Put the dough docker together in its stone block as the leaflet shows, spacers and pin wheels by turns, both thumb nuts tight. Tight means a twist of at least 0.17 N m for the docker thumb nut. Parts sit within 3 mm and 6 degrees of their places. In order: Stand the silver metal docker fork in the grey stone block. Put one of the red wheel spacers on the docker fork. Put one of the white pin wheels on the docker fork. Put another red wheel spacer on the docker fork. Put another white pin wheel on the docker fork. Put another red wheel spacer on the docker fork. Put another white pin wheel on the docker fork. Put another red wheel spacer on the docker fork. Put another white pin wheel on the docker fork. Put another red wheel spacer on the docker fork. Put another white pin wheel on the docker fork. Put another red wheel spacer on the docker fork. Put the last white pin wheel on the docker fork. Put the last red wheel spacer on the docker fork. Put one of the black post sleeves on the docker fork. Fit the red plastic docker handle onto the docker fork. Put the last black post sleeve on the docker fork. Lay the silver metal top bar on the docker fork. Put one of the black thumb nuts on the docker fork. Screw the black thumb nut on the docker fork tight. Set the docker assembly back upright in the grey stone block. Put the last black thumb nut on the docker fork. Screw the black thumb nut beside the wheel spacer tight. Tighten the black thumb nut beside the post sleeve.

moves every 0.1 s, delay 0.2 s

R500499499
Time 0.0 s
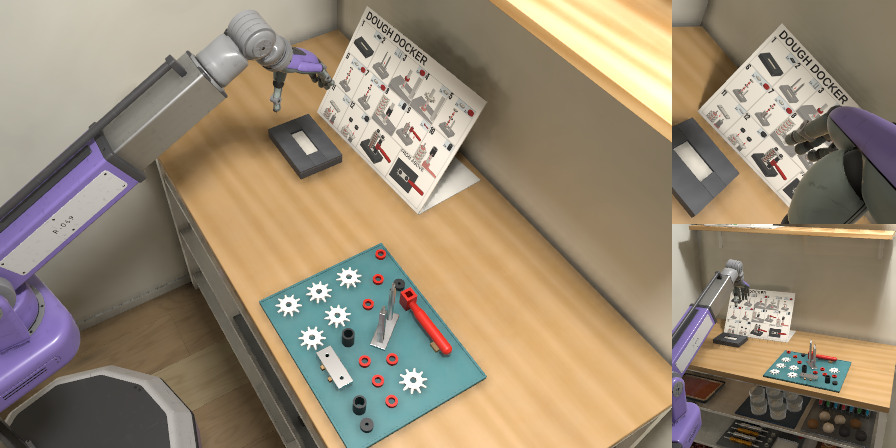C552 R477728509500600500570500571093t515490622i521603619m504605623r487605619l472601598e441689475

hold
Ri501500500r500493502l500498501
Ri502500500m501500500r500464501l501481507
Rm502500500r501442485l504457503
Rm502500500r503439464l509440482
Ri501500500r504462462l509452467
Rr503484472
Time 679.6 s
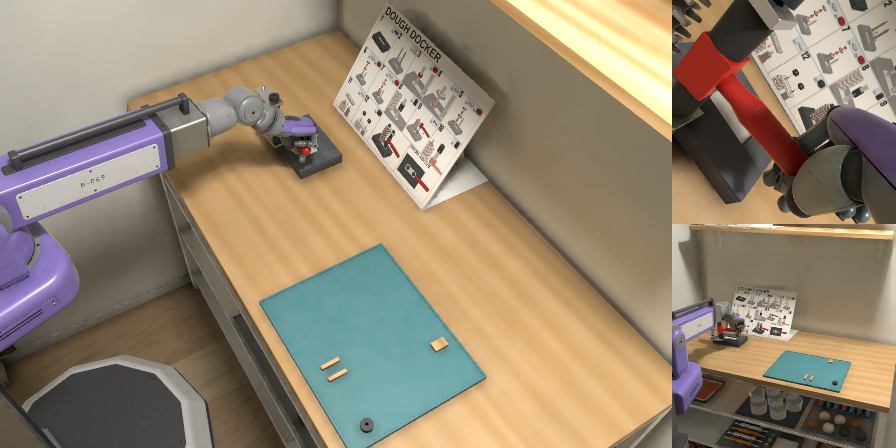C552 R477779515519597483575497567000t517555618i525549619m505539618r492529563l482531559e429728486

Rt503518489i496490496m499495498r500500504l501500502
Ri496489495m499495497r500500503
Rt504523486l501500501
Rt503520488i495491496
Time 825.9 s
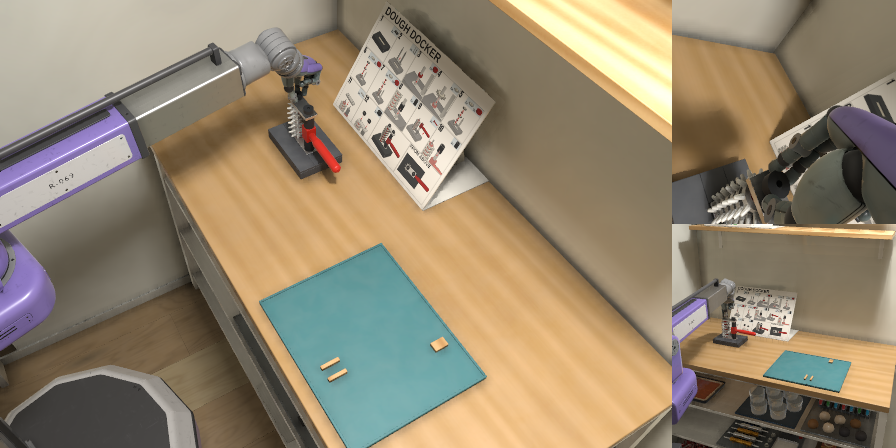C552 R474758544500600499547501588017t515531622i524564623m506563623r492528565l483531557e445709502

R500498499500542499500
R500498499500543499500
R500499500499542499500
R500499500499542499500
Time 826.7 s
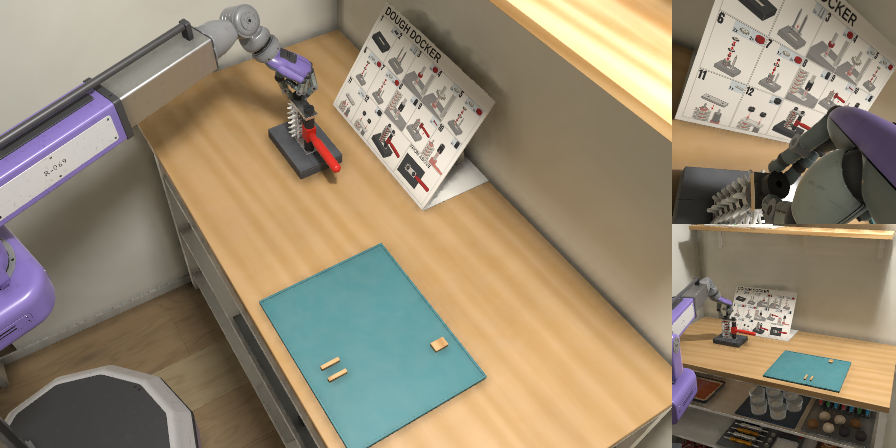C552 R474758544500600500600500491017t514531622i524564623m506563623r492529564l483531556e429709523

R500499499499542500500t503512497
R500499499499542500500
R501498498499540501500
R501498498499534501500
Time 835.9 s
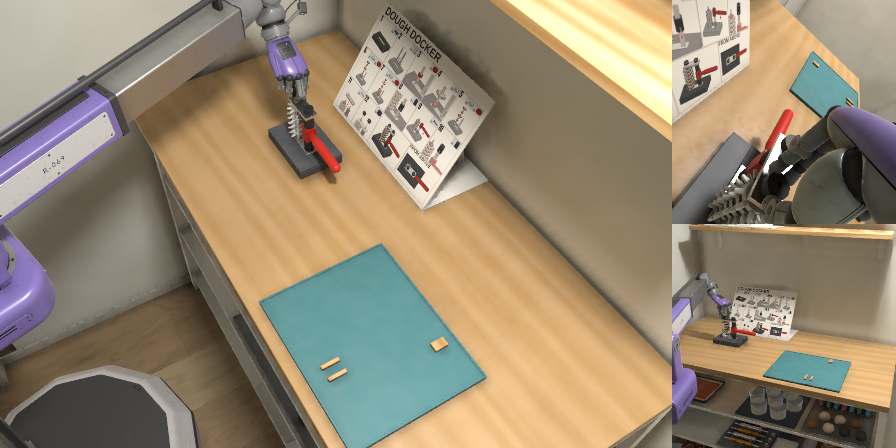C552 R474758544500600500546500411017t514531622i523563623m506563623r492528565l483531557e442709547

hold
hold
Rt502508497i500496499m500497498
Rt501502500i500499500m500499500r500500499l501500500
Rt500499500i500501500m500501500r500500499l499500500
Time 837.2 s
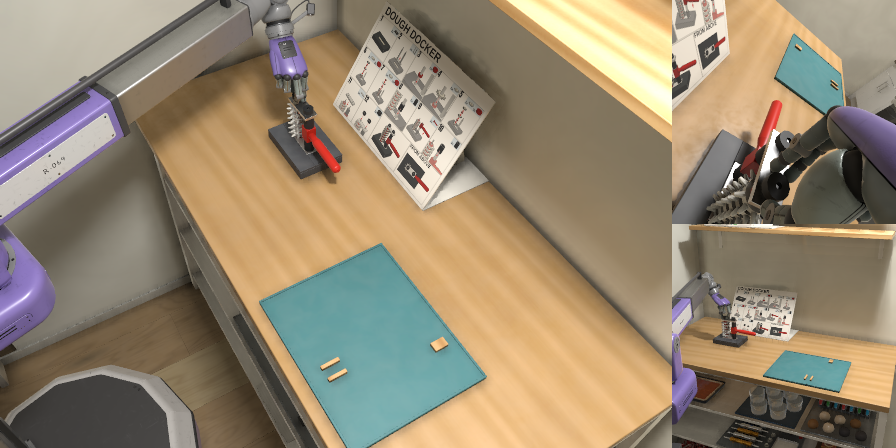C552 R474758544499600500537500407027t514526622i523568624m506568623r492528566l483531557e445709549

Rr500501503l500500503
Rr500501503l500501502
Rr500501503l500501503
Rr500501503
Rr500501503l500501502
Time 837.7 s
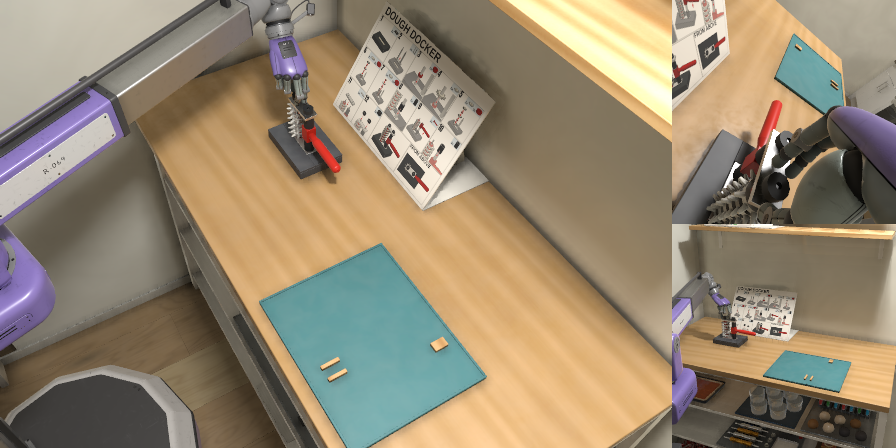C552 R474758544499600500537500407033t515524622i524572623m506571623r492530574l482531566e445709549

Rl500501502
Rl500501503
R500499499500495500500
R499498499500488500500
R499498499500474500500
R500499499500460500500m501500500
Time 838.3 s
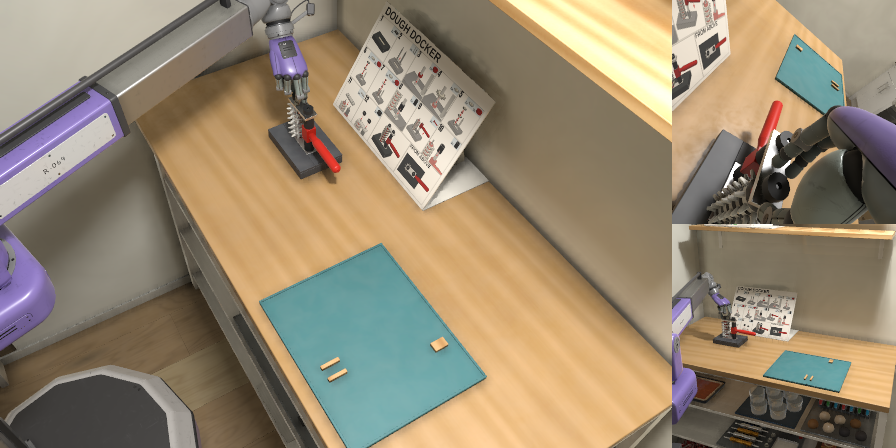C552 R474758544499600500539500408033t515524622i524572623m506571623r492531578l482532570e444709549

R500499498500452500500
R500499498501449499500
R500498498501449499500
R500499498501449499500
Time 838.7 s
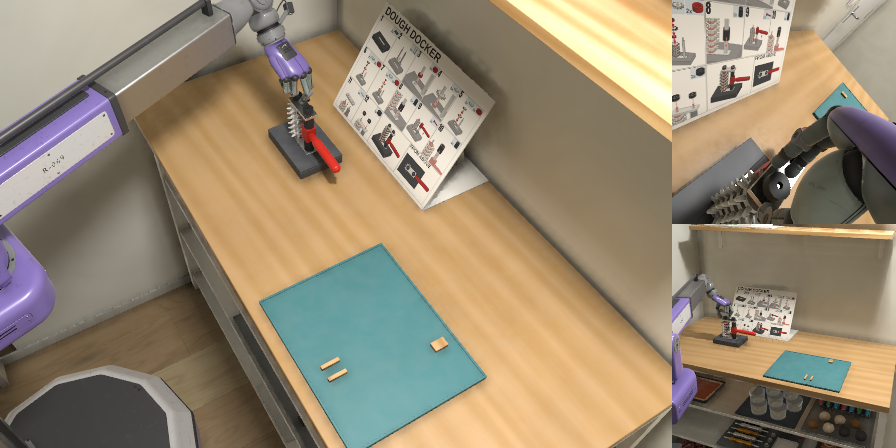C552 R474758544498600499578500437033t515524622i524572623m506571623r492531578l482532570e435709540

R499499498501448499500
R499499498501448500500
R500498498501449500500
R501498498502449500500
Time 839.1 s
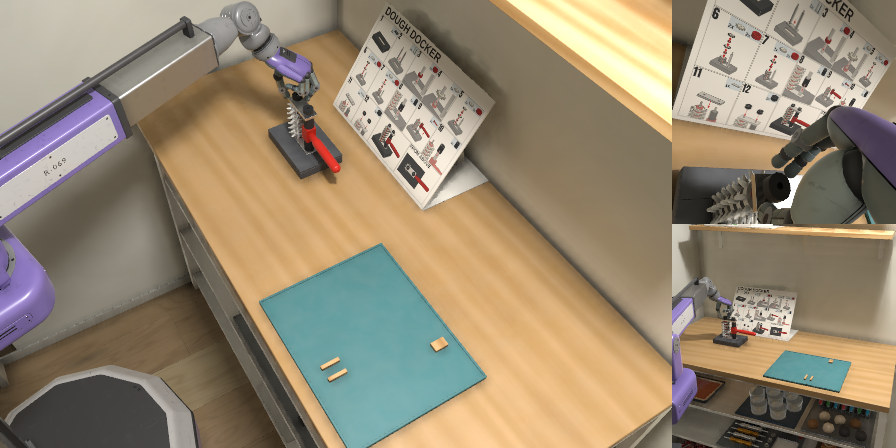C552 R474758544500600498600501504033t515524622i524572623m507571623r492531578l482532570e430709521

R501498498502448500500
R501498498502449500500
R501499498501449500500
R501499498501449501500
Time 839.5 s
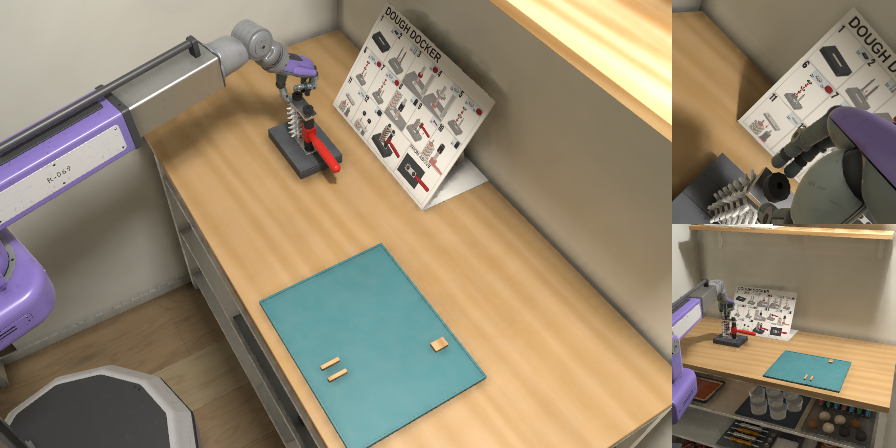C552 R474758544501600498573501568033t515524622i524572623m507571623r492531578l482532570e437709506

R500499499501448501500
R500498499501448501500
R500498499501455501500
R500498499501465502500
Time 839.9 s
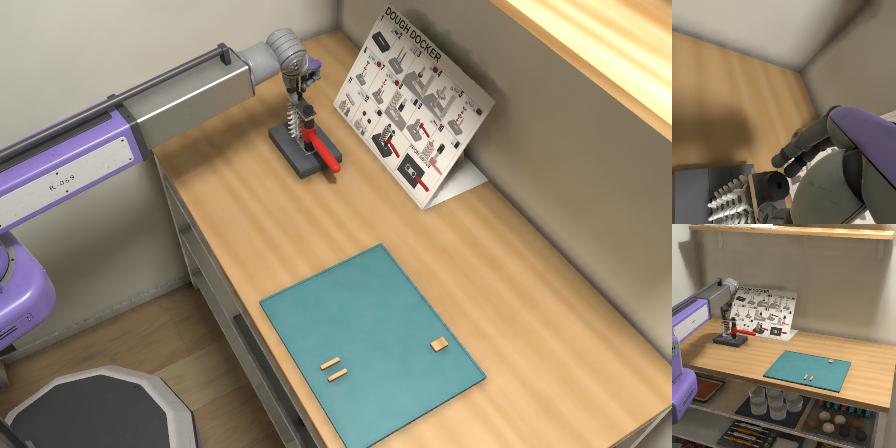C552 R474758544502600499510501599033t515524622i524572623m507571623r492531578l482532570e453709501

R500499499501479502500
R500499499500491501500
hold
hold
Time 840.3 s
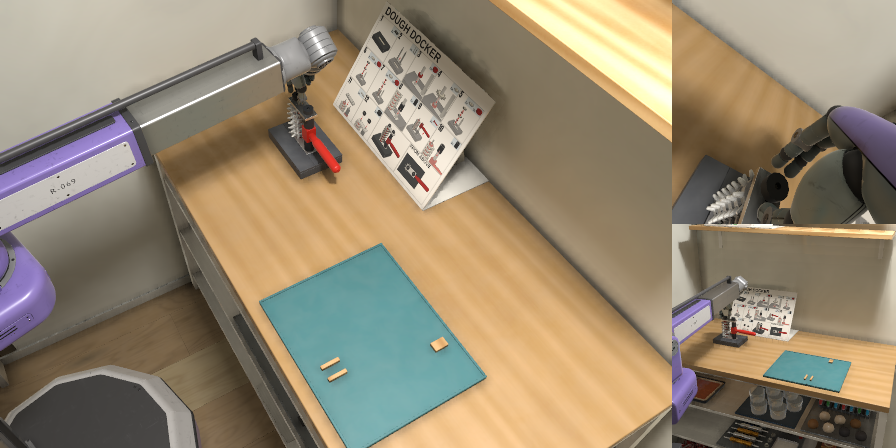C552 R474758544502600501461500592033t515524622i524572623m507571623r492531578l482532570e467709505

hold
Rt500504500i500495500m500498500
Rt500506500i500492500m500495500
Rt500506500i500492500
Rt500505500i500492499m500495500
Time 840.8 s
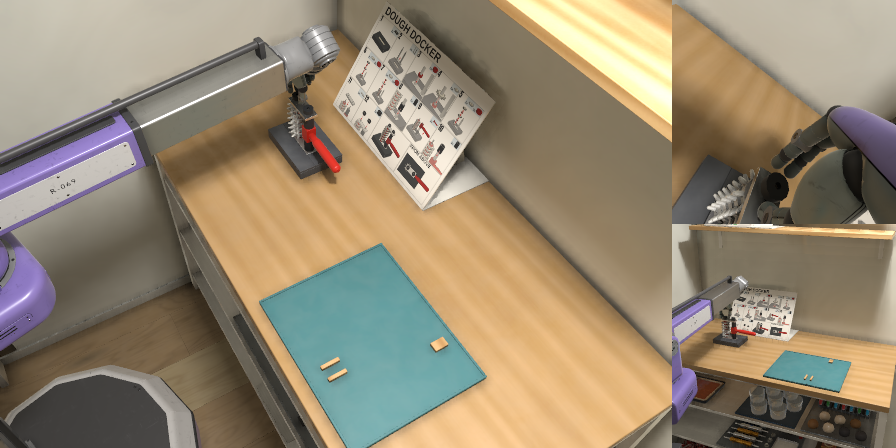C552 R474758544501600500460500591029t515526622i524569623m507570623r492531578l482532570e467709505

Rt500500499i500494499m500495500
Ri500499500m500495500
Rm500495500
Rt500501500m500495500
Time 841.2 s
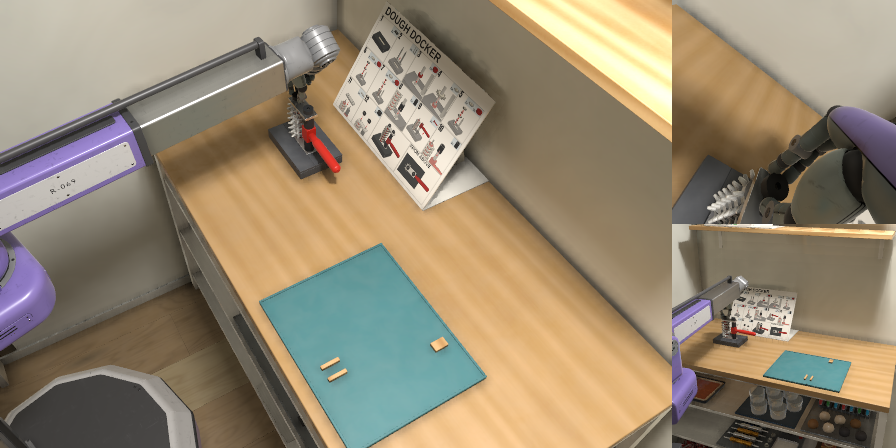C552 R474758544501600500460500591020t515528622i524562623m507564623r492531578l482532570e467709505

Rt501505499i499496499m499498499r500500499
R500499498t501510498i499494499m499497498r500499496l501499497
Rt501510497
Rm500496498r500499496l502499496
R500499499500505500500r500499496l502499496
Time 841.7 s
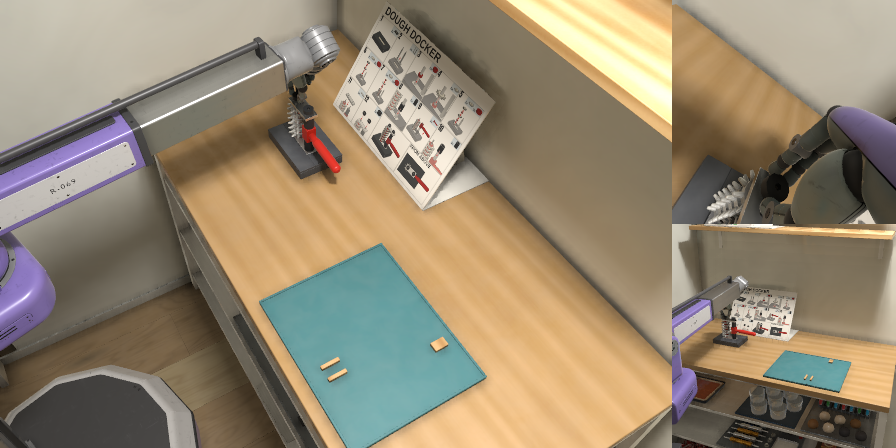C552 R474758544501600500460500591018t515529622i524562623m506562623r492531576l482532569e467709505

R500499499500512500500r500499496
R499500498500523500500t501508498r500499496l501499496
R499500498500533500500r500499496l501499496
R499499498500539500500t502509498i499494499m500495498r500499496
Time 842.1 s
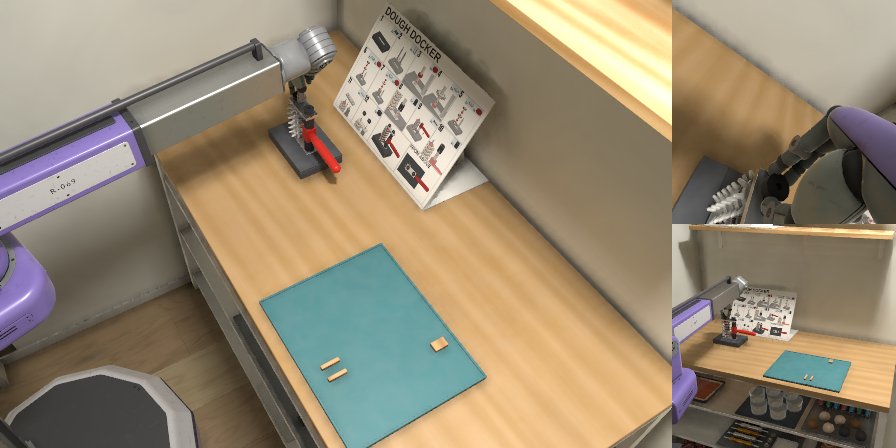C552 R474758544501600500470500595018t514529622i524562623m506562623r492530572l484531564e466709504

R500499498500541499500t502511497m500494498r500499496l500500498
R499499499500541499500t502512497i499493499r500499496l500501498
R499499499500541499500r500500496
R499499499500541499500l500501499
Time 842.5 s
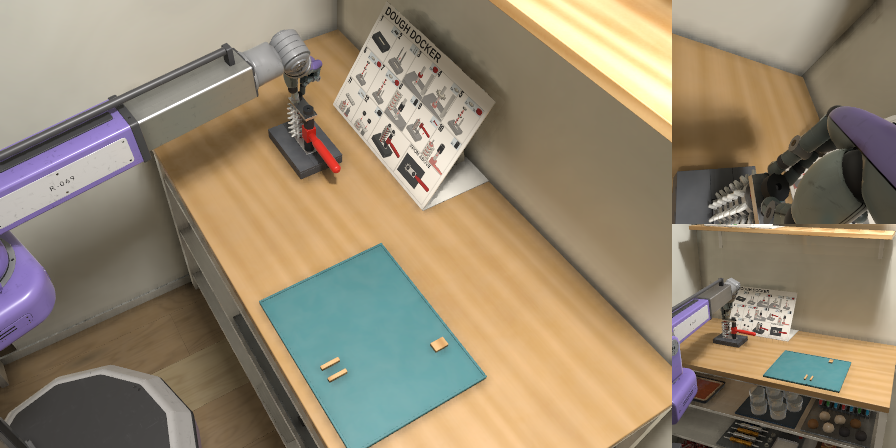C552 R474758544500600499523501597017t514529622i524561623m507562623r492528568l484530560e453709501

R499500499500542499500r500500497l500501499
R499499499500541499500
R499499499500541499500
R500499499499542499500t503512496r499501498
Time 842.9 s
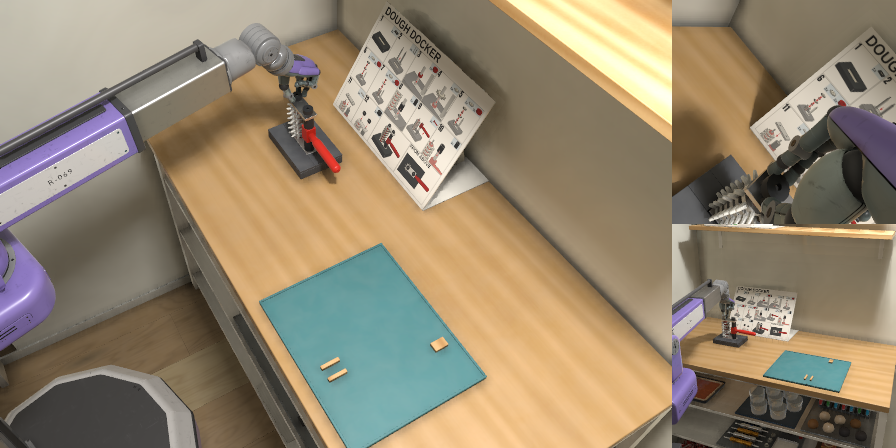C552 R474758544500600499572501569017t514529622i524561623m507562623r492528565l483531557e439709505

R500500499499541499500
R500500499499541499500
R500499499499541499500
R500499500499542500500
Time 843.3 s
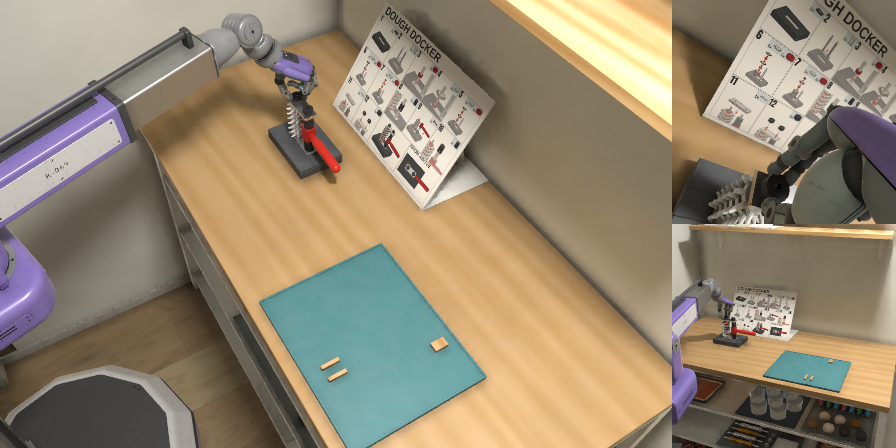C552 R474758544500600500598500519017t514529622i524561623m507562623r492529564l483531557e431709515

R500500500499542500500
R500500499499541500500
R499499499499541500500
R499499500499542500500
